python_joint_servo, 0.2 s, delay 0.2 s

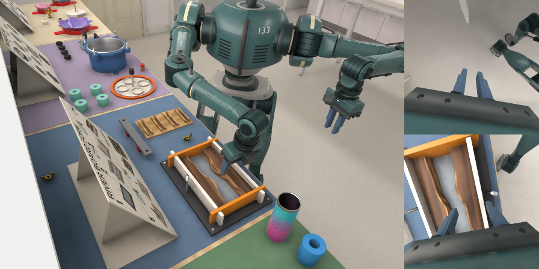R joints 85 -7 -92 53 -89 99 15, 488 43 77, -17 -16 -97, -71 71 0, 64. L joints 103 83 -93 130 -82 97 -8, 322 330 170, 0 0 -100, -82 -58 0, 22. Torso joints 355. Base. Camera 1130 55 733, -75 -14 -65, -22 97 5
right.servo_j([1.487, -0.121, -1.609, 0.918, -1.558, 1.723, 0.260])
right.gripper.move(0.064)
left.servo_j([1.799, 1.454, -1.620, 2.272, -1.439, 1.685, -0.132])
left.gripper.move(0.022)
torso.move(0.355)
base.move(0.000, 0.000, 0.000)

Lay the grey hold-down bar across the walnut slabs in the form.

right.servo_j([1.526, 0.277, -1.565, 1.432, -1.543, 1.707, 0.378])
right.gripper.move(0.052)
